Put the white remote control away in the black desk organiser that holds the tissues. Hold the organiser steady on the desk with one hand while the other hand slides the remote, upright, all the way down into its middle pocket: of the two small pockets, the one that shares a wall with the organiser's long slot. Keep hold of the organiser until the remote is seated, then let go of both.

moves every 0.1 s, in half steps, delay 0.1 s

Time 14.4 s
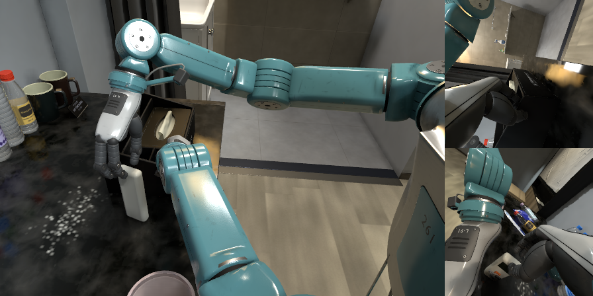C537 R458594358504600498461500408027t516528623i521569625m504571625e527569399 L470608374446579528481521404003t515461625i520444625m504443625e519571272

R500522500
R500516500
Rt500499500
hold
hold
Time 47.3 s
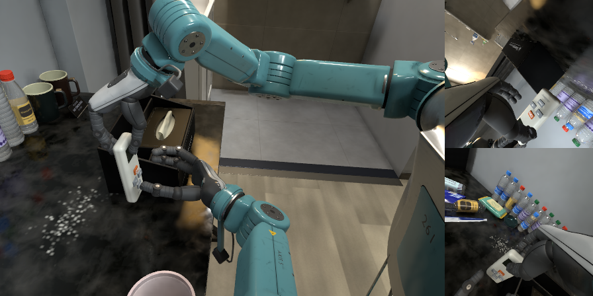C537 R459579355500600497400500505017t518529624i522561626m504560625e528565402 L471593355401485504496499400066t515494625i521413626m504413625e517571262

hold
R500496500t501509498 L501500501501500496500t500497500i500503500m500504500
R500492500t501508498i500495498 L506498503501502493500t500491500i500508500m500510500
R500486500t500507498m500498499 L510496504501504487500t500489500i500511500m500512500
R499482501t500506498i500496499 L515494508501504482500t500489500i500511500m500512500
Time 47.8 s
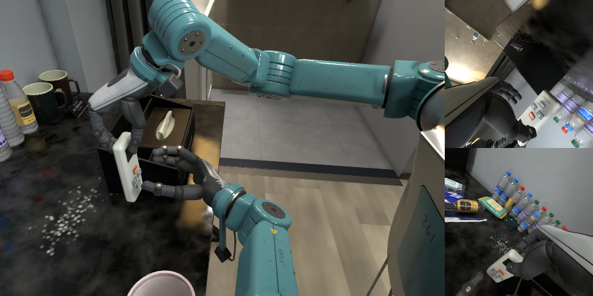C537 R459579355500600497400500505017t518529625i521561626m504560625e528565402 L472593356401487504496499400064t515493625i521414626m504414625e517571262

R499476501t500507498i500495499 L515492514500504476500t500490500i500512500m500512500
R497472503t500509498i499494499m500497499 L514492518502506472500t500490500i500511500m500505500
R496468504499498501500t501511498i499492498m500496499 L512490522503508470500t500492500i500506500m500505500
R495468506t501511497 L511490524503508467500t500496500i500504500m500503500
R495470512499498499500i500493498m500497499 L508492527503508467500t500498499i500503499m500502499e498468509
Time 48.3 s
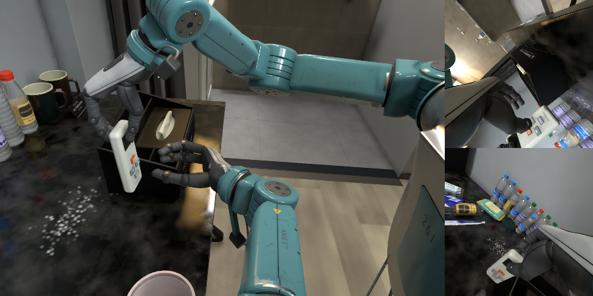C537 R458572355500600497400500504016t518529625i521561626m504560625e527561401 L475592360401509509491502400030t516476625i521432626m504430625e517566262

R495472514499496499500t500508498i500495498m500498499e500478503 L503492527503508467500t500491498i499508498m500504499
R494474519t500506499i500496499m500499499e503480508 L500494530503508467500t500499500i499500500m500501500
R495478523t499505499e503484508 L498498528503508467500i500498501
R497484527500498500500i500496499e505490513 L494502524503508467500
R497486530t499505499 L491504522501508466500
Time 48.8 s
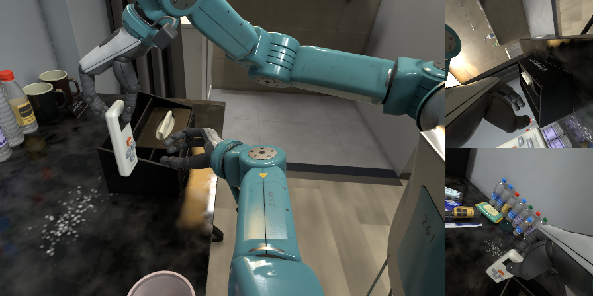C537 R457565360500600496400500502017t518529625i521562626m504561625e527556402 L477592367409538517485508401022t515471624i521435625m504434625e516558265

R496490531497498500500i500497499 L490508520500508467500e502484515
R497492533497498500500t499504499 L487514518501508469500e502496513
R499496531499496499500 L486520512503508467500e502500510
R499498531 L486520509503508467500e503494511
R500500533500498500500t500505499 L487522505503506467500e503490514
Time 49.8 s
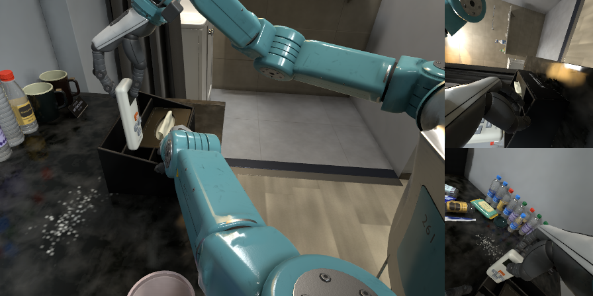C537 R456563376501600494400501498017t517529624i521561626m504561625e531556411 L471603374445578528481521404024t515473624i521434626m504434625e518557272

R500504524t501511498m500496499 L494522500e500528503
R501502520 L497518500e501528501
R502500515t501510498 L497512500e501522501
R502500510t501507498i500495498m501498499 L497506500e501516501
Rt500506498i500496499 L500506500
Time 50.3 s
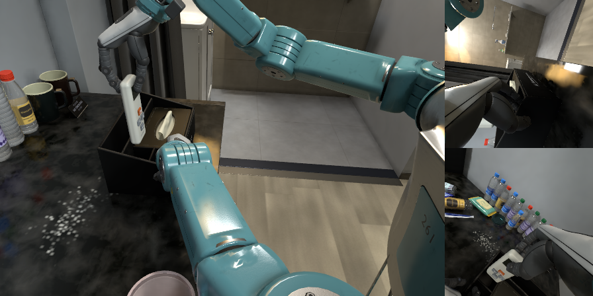C537 R457564383501600493400501497016t518530625i521561626m504560625e533557414 L470608374446579528481521404024t515473624i521434626m504434625e518563272

Rt499505498m500499499
R500498500t499504499i500497499
Rt500505499i500496499m500498499
Rt501509498i500494498m500497499 Lt500497500i500504500m500503500
Rt501511497i500493498 Lt500495500i500507500m500505500
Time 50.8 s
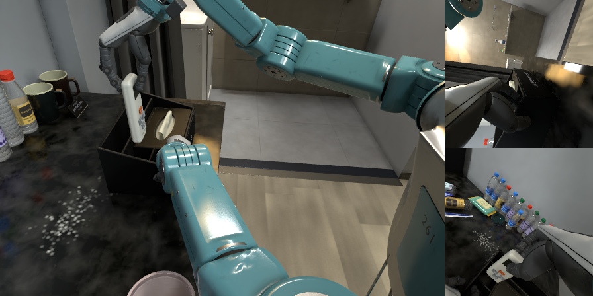C537 R457564383501600493400501497017t517529625i521561626m504561625e533557414 L470608374446579528481521404024t515473624i521434626m504434625e518565272

Lt500495500
Lt500495500i500507499m500505500
Rt501509498 Lt500495500i500507499m500505500
Lt499495500i500506500m500505500
Lt499495500i500501500m500505500
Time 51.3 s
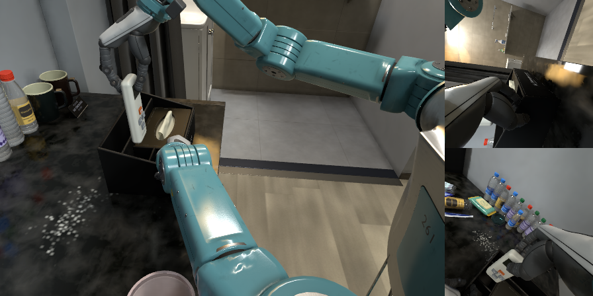C537 R457564383501600493400501497016t517530624i521561626m504561625e533557414 L470608374446579528481521404010t516466625i521442626m504440625e518565272

Lt500495500m500505500
Rt500509498i499494499 Li500499499m500500499
Rt500508498i499495499 Lt501487495i499513496m500505497
Lt503475488i498522491m500510494
Rt500507498i500495498m500498499 Lt505466481i498528487m501514493
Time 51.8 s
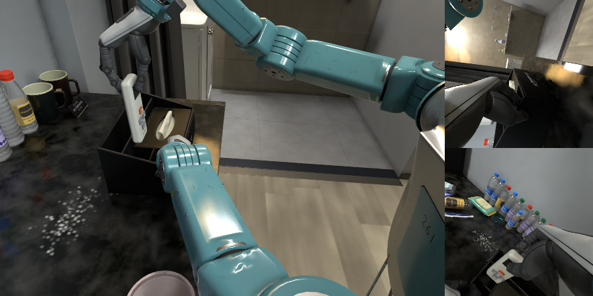C537 R457564383501600493400501497017t517529625i521561626m504561625e533557414 L470608374446579528481521404004t515461625i521443626m504442626e518565272

Rt500506499i500496499
Rt500505499 Lt504467482i496526487m501513493
Rt500506499i500496499
hold
Rt500505499
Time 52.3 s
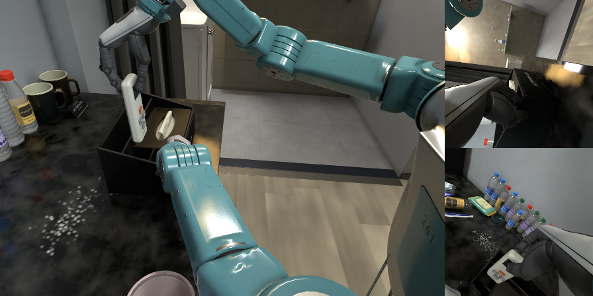C537 R457564383501600493400501497017t517529625i521561626m504561625e533557414 L470608374446579528481521404001t515460624i522445626m506444625e518565272

Ri500497499m501499500
R500502500t499504499
R500504500i500498499
R500506500
R500510500
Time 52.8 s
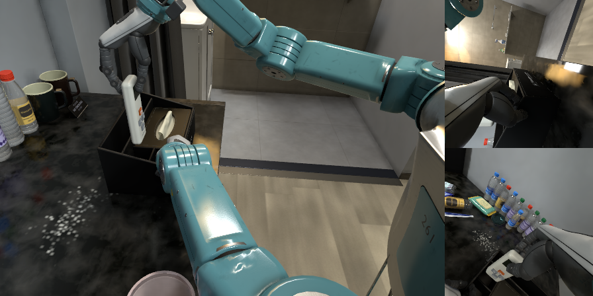C537 R457564383501600493400501497018t517528625i521561626m504561626e533557414 L470608374446579528481521404001t515460624i522445626m506444625e518565272

R499516499t500505499i500497499m500498499
R499518499499498501500t501506499i500496499m500497499
R500520500t501507499
R500522500500500500500t501507498
R499522499
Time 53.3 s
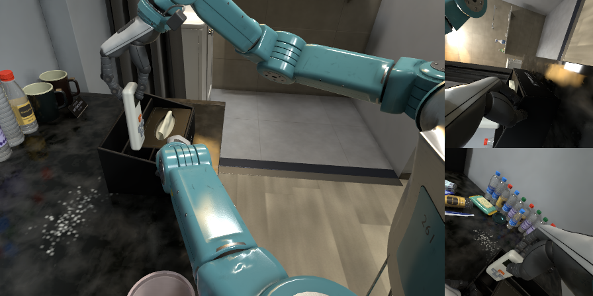C537 R456569383501600493400500497017t517529625i521561626m504561626e534560415 L470608374446579528481521404001t515460624i522445626m506444625e518565272

R499522499t500505498m500498499
R500522500t500504499
R500522500t501507499i499495499m500497499
R500524500t501510498i499494499
R500524500i499494498
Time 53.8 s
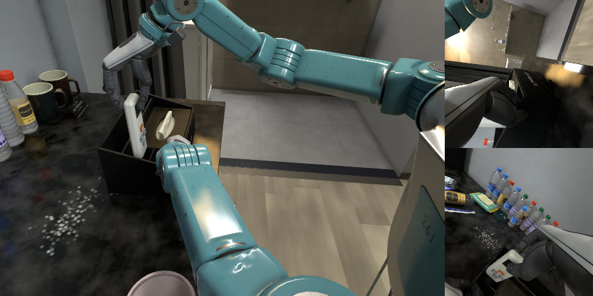C537 R456575383501600493400501497017t517528625i521561626m504561625e535564416 L470608374446579528481521404001t515460624i522445626m506444625e518565272

R500522500t501509498
R500522500t501507498i500496498m500498499
R500522500t500505499i500497499
R500524500
R500524500i500496499 Lt505468483i497527486
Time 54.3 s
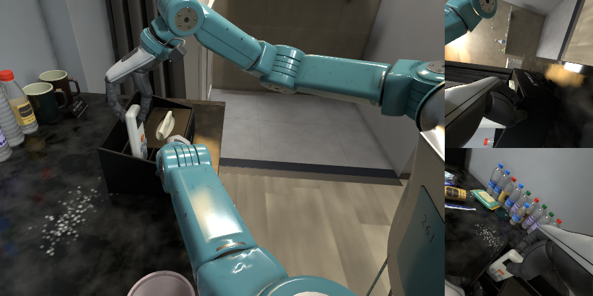C537 R456580383501600493400501497017t518529625i521561626m504561626e536568417 L470608374446580528481521404001t515460624i522445626m506444625e518565272

R500524500t500506498
R503524500
R503524500
R501522501t500508499i500495499m500497499
R501522501t501511497i500493498
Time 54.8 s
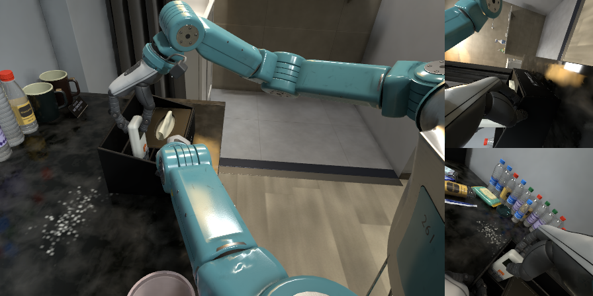C537 R456587383501600493400501497017t518529624i521561626m504561625e538571418 L470608374446580528481521404001t515460624i522445626m506444625e518565272

R500522500m500496498
R501522499t500510497
R501522499t500508498i499494498m500497498
R501520501e507504507
R500516500t500509498m500497499
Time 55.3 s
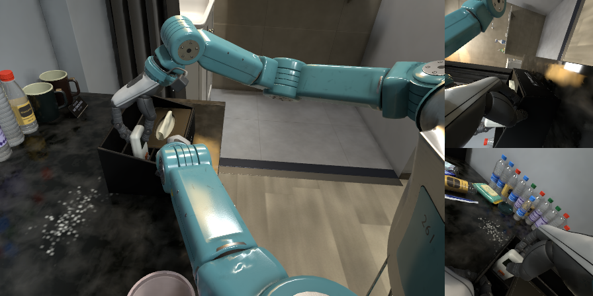C537 R457593383501600493400501497016t518529624i522561626m504560625e539575419 L470608374446580528481521404001t516460624i522445626m506444625e518565272

R500512500t500510497i500494498
R501510499t501511497i500493498
R500506500
hold
hold
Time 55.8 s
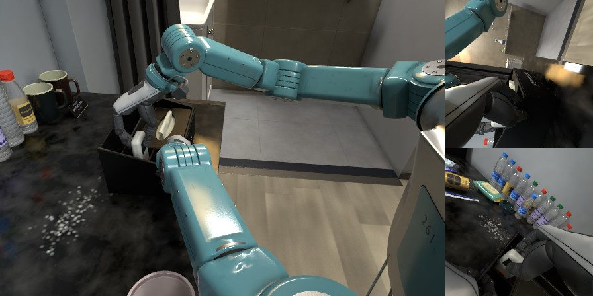C537 R457597383501600493400501497016t518529624i521561626m504560625e540576420 L470608374446579528481521404001t516460624i522445626m506444625e518565272

hold
R501502499
R501504499
hold
R501506501
hold
R501506501
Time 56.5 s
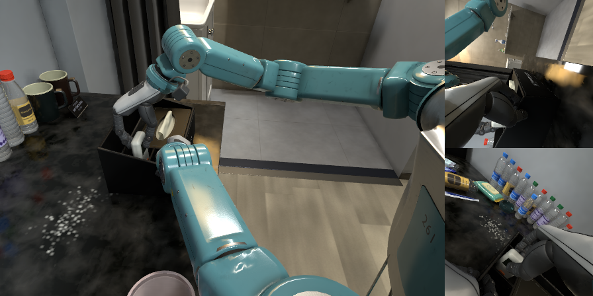C537 R457597383501600493400500497016t518529624i521561626m504560625e540576420 L470608374446579528481521404001t516460624i522445626m506444625e518565273

R501508501
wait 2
R501502501t500505499i500496499m500498499
R501500501t499500500i500499500m500499500
R501498501t500499500i500501500m500501500
Rt500499500i500502500m500502500
Rt500499500i500503500m500503500
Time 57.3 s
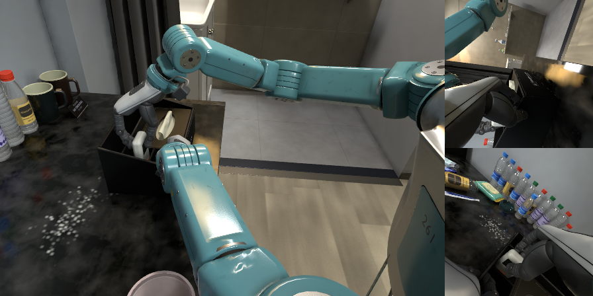C537 R457597383501600493400501497018t518528625i521561626m504560625e540576420 L470608374446579528481521404001t516460624i522445626m506444625e518565272

Rt500498500i500503500m500503500
R499498501t499493500i500509500m500509500
Rt498494500
Rt498495500i500506500
R500498497t498499500
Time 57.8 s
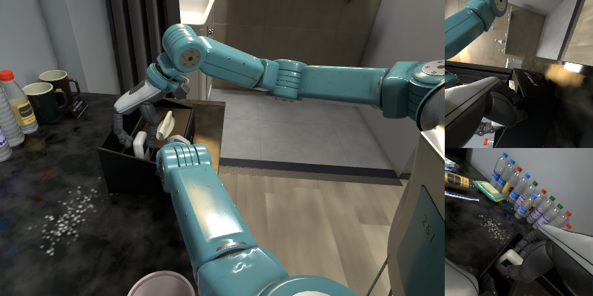C537 R457597383501600493400501497029t518524625i521568626m504567625e540576420 L470608374446579528481521404001t516460624i522445626m506444625e518565272

Rt499501500
hold
Rt499501500 Lt504475488i498521490m499511495
Lt501491497i499507497m499504498
Lt500501500i500499500m500499500
Lt500501500i501499500
Lt500501500i500498500m501498500
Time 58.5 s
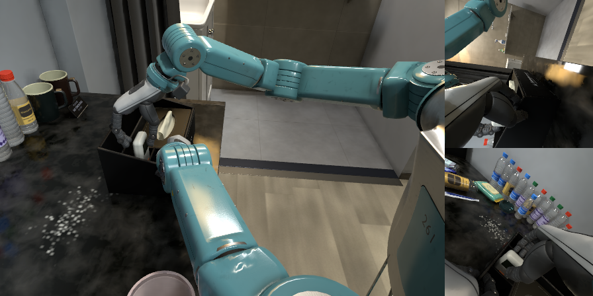C537 R457597383501600493400501497034t515522625i521572626m504571625e540575420 L470608374446580528481521404002t515461624i521444626m505443625e518565272

Lt500502500i500498500m501498500
Lt500506500i500494500m501494500
Lt500508500i500493499m499494500
Lt500506500i500496499m499496500
Lm498500499
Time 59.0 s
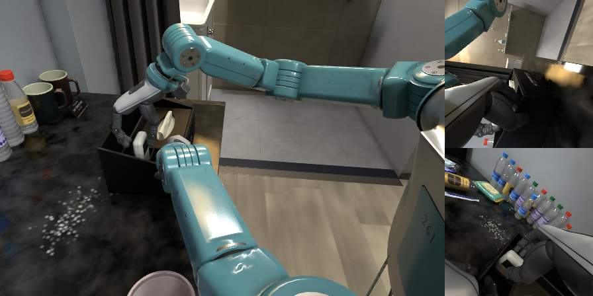C537 R457597383501600493400501497034t515522625i521572626m504571625e540575420 L470608374446579528481521404017t515468624i521437626m506436626e518564272

Lm499501500
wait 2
R500494500t500495500i500505500m500506501 L501494501t500506500i500494500m500494500
R500486500t500490500i500510500m500511501 L503488500t500512500i500489500m500488500e498502496
R501474501t500485500i500515500m500516500 L507478498t500517500i500484500m500483500e498504493
R500464503t500482500i500517500m500517500 L510472498t500518500i500482500m500482500
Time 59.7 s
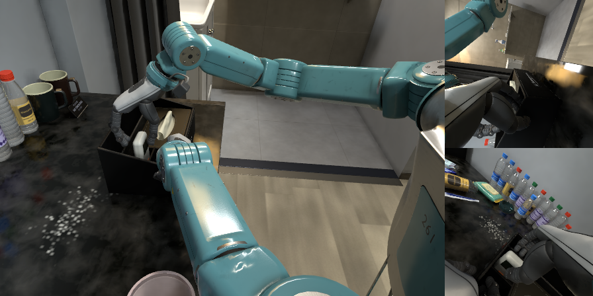C537 R457595383501600493400501497043t515518625i521576626m504576626e540575420 L471607374446579528481521404028t515474624i521431625m504432625e518564272

R500452503t500486499i500513499m500514499 L513462498t500519500i500482500m500482500
R501448501 L514458494t500515500i500485500m500485500
R503444503t500496500 L514454491t500510500
R506442508 L518454489
R509440514 L521456486
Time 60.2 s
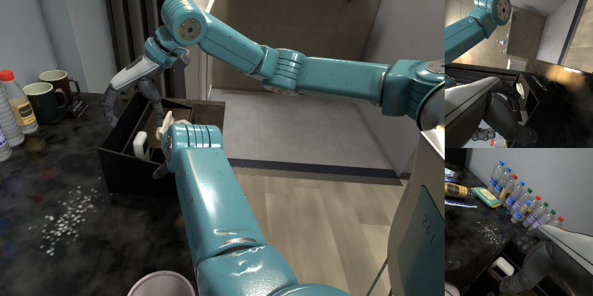C537 R457583384501600493400501497079t515500624i522593625m504594625e538569419 L474597372446579528481521404077t515499624i522407625m504407626e517560269

R512444519 L520458481
R518450528 L519462477
R526458534 L520462472
R531464537 L520466467e498472460
R534474540 L520468464
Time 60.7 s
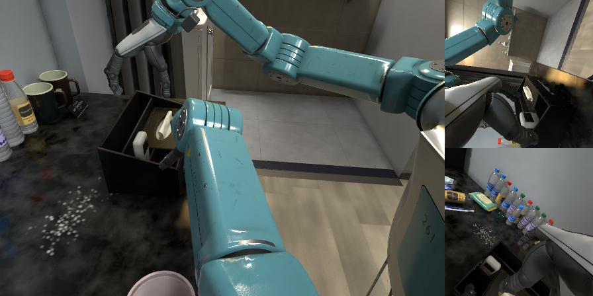C537 R462569390501600493400501497080t515499625i522594625m504595625e538562421 L479586367446579528481521404080t515501624i522406625m504406626e516554261

R540482542 L520472464
R543488542 L520474461
R544492541e538498538 L519478458
R544496541 L518478457
R546498542 L518480457
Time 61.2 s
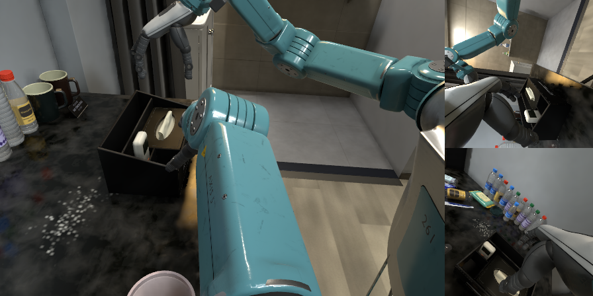C537 R472564401501600493400500497080t515499625i522594625m504595625e546561430 L484579356446579528481521404080t515501624i522406625m504406626e516548249

R546500539 L516480455
R545500536 L515482457
R545500533 L514484458
R540502531 L513488463
R534502525 L511490470e510488468
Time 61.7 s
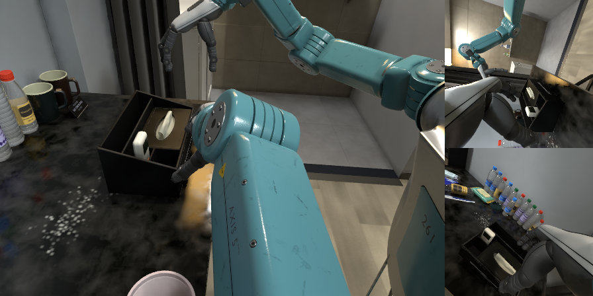C537 R485564411501600493400500497080t515499625i522594625m504595625e558562439 L489573345446579528481521404080t515501624i522406625m504406626e518546238

R525502517 L509494478
R515500511 L505496486
hold
L500500497
L500500500
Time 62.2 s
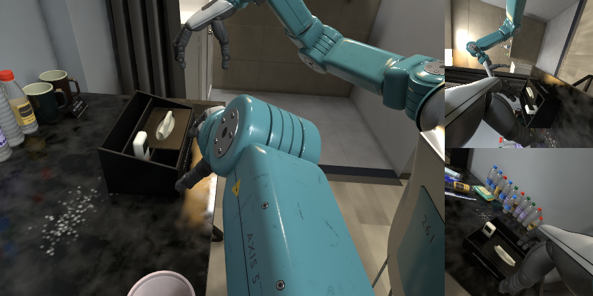C537 R490564415501600493400500497080t515499625i522594625m504595625e564563442 L491572339446579528481521404080t515501624i522406625m504406626e520545232

hold
hold
R501500501
hold
hold
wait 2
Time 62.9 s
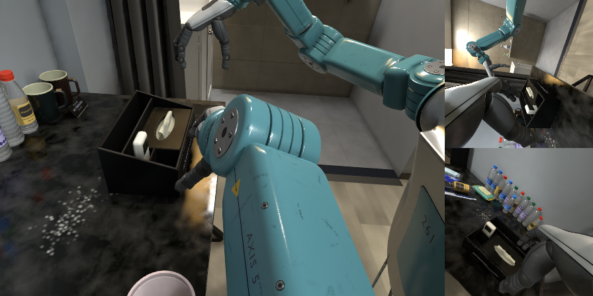C537 R491564415501600493400501497080t515499625i522594625m504595625e564563442 L491572339446579528481521404080t515501624i522406625m504406626e520545232

hold
hold
hold
hold
hold
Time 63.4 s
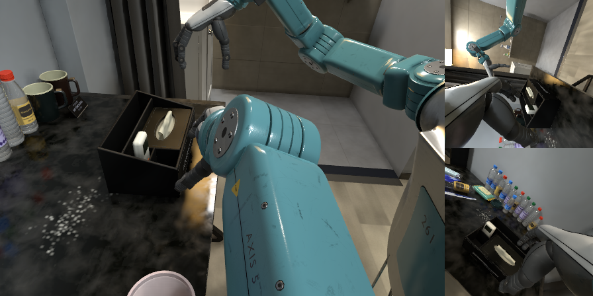C537 R491564415501600493400501497080t515499625i522594625m504595625e564563442 L491572339446579528481521404080t515501624i522406625m504406626e520545232

done
